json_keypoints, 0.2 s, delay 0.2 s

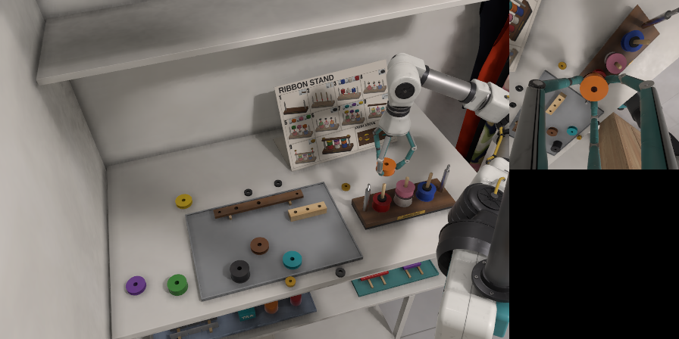R 308 -447 180, 1 0 -100, -78 62 -1, 49, tips 0 -30 199, 26 16 199, -27 16 199. Base. Camera 167 563 1133, 36 -62 -70, -89 -45 -7
{"arm": {"points": [306.6, -447.4, 299.5, 334.9, -468.4, 179.7, 280.9, -425.6, 179.3], "thumb": [0.0, -30.5, 198.6], "index": [26.2, 15.6, 198.9], "middle": [-27.2, 16.0, 198.9]}, "base": [0.0, 0.0, 0.000]}

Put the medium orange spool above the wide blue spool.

{"arm": {"points": [205.8, -483.1, 299.0, 225.4, -501.4, 179.0, 185.8, -465.3, 179.0], "thumb": [0.0, -16.4, 195.6], "index": [7.3, 4.5, 193.0], "middle": [-8.1, 4.0, 193.7]}}
